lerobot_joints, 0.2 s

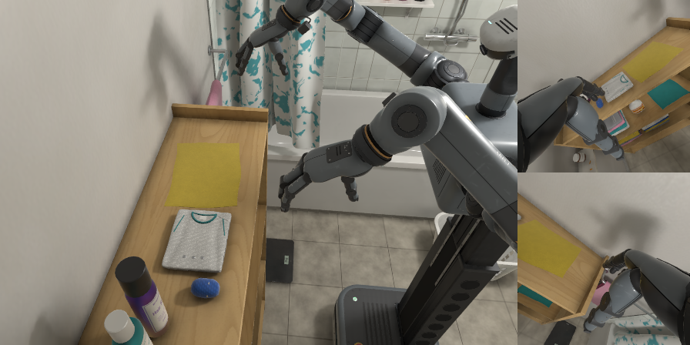R joints 98 56 -50 75 -106 96 -142, 613 -104 196, 0 0 -100, 100 0 0, 96, tips 17 -13 122, 29 106 124, 6 107 125, -18 107 121. L joints 14 112 28 112 108 -86 36, 471 346 220, 1 -3 -100, -100 -2 0, 96, tips 17 13 122, 29 -106 123, 6 -107 125, -18 -107 121. Torso joints 876. Camera 533 798 724, 7 -70 -71, -100 -10 0
{"right_j1.pos": 98.1, "right_j2.pos": 55.6, "right_j3.pos": -50.0, "right_j4.pos": 75.0, "right_j5.pos": -105.8, "right_j6.pos": 95.7, "right_j7.pos": -142.3, "right_grip.pos": 100, "right_thumb_x.pos": 16.8, "right_thumb_y.pos": -12.7, "right_thumb_z.pos": 121.9, "right_index_x.pos": 29.1, "right_index_y.pos": 105.9, "right_index_z.pos": 123.5, "right_middle_x.pos": 5.6, "right_middle_y.pos": 107.0, "right_middle_z.pos": 124.6, "right_ring_x.pos": -18.0, "right_ring_y.pos": 106.8, "right_ring_z.pos": 121.1, "left_j1.pos": 13.8, "left_j2.pos": 111.5, "left_j3.pos": 28.2, "left_j4.pos": 112.2, "left_j5.pos": 107.8, "left_j6.pos": -85.7, "left_j7.pos": 36.5, "left_grip.pos": 100, "left_thumb_x.pos": 16.8, "left_thumb_y.pos": 12.6, "left_thumb_z.pos": 122.0, "left_index_x.pos": 29.1, "left_index_y.pos": -105.9, "left_index_z.pos": 123.5, "left_middle_x.pos": 5.6, "left_middle_y.pos": -106.9, "left_middle_z.pos": 124.6, "left_ring_x.pos": -18.0, "left_ring_y.pos": -107.0, "left_ring_z.pos": 121.0, "t1.pos": 876.3}

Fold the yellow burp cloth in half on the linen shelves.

{"right_j1.pos": 98.1, "right_j2.pos": 55.6, "right_j3.pos": -50.0, "right_j4.pos": 75.0, "right_j5.pos": -105.8, "right_j6.pos": 95.7, "right_j7.pos": -142.3, "right_grip.pos": 100, "right_thumb_x.pos": 16.8, "right_thumb_y.pos": -12.7, "right_thumb_z.pos": 121.9, "right_index_x.pos": 29.1, "right_index_y.pos": 105.9, "right_index_z.pos": 123.5, "right_middle_x.pos": 5.6, "right_middle_y.pos": 107.0, "right_middle_z.pos": 124.6, "right_ring_x.pos": -18.0, "right_ring_y.pos": 106.8, "right_ring_z.pos": 121.1, "left_j1.pos": 18.1, "left_j2.pos": 109.7, "left_j3.pos": 22.5, "left_j4.pos": 111.6, "left_j5.pos": 106.4, "left_j6.pos": -84.6, "left_j7.pos": 37.3, "left_grip.pos": 100, "left_thumb_x.pos": 16.8, "left_thumb_y.pos": 12.6, "left_thumb_z.pos": 122.0, "left_index_x.pos": 29.1, "left_index_y.pos": -105.9, "left_index_z.pos": 123.5, "left_middle_x.pos": 5.6, "left_middle_y.pos": -106.9, "left_middle_z.pos": 124.6, "left_ring_x.pos": -18.0, "left_ring_y.pos": -107.0, "left_ring_z.pos": 121.0, "t1.pos": 876.3}
